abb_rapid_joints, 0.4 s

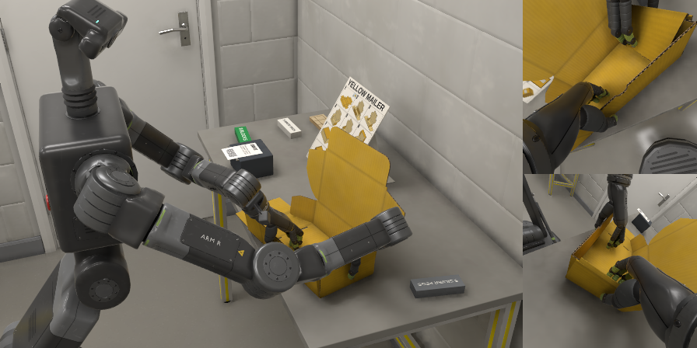R joints 58 21 -46 49 88 -90 -90, 530 -151 845, -2 6 -100, -27 96 6, 36, tips 15 29 126, 22 81 126, 4 81 126, -13 78 123, -28 71 109. L joints 41 15 -67 105 14 -97 73, 401 -3 821, -13 -3 -99, -99 -8 13, 51, tips 16 -39 124, 20 -104 125, 2 -108 121, -13 -103 121, -28 -102 104. Torso joints 327. Base. Camera 20 -1186 1802, 24 82 -51, 95 -30 -3
T_ROB_R: MoveAbsJ [57.7,20.8,-45.7,48.8,87.9,-90.0,-90.3], vmax, fine, tool0;
T_ROB_R: g_MoveTo 36.2;
T_ROB_R: Set_thumb [15.0,29.5,126.4];
T_ROB_R: Set_index [21.6,80.6,126.3];
T_ROB_R: Set_middle [3.9,80.7,126.5];
T_ROB_R: Set_ring [-13.2,77.7,123.0];
T_ROB_R: Set_little [-28.1,71.1,108.9];
T_ROB_L: MoveAbsJ [40.7,14.6,-67.2,104.9,14.5,-96.7,73.3], vmax, fine, tool0;
T_ROB_L: g_MoveTo 51.5;
T_ROB_L: Set_thumb [16.1,-39.4,124.0];
T_ROB_L: Set_index [20.5,-103.6,124.9];
T_ROB_L: Set_middle [2.2,-108.2,120.9];
T_ROB_L: Set_ring [-12.7,-102.9,121.3];
T_ROB_L: Set_little [-27.6,-102.0,103.6];
Set_torso [326.6];
Set_base [0.0,0.0,0.0];

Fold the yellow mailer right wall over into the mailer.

T_ROB_R: MoveAbsJ [57.8,20.9,-45.7,48.3,87.7,-90.0,-90.5], vmax, fine, tool0;
T_ROB_R: g_MoveTo 20.6;
T_ROB_R: Set_thumb [16.0,41.8,124.2];
T_ROB_R: Set_index [19.9,82.8,125.3];
T_ROB_R: Set_middle [3.8,83.0,125.8];
T_ROB_R: Set_ring [-11.8,80.8,122.1];
T_ROB_R: Set_little [-27.6,75.3,108.9];
T_ROB_L: MoveAbsJ [40.4,14.3,-66.7,102.6,16.6,-96.8,72.5], vmax, fine, tool0;
T_ROB_L: g_MoveTo 50.4;
T_ROB_L: Set_thumb [15.9,-38.9,123.8];
T_ROB_L: Set_index [20.4,-103.7,125.2];
T_ROB_L: Set_middle [1.8,-107.4,121.3];
T_ROB_L: Set_ring [-12.6,-103.2,122.0];
T_ROB_L: Set_little [-27.5,-102.2,103.7];
Set_base [-0.1,0.0,0.0];
